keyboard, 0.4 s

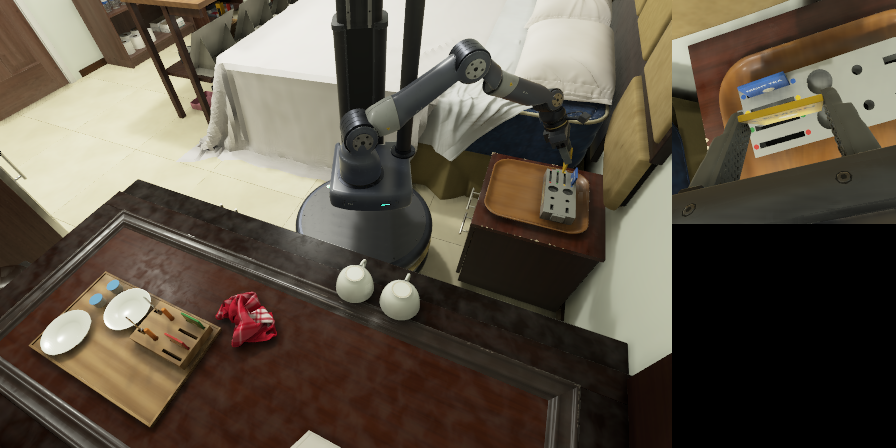R 744 827 983, 51 82 -25, -44 0 -90, 59. Base. Camera 996, -6 75 65, 100 8 0

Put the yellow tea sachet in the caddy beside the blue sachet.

> d16 f45 w19 q2 x4
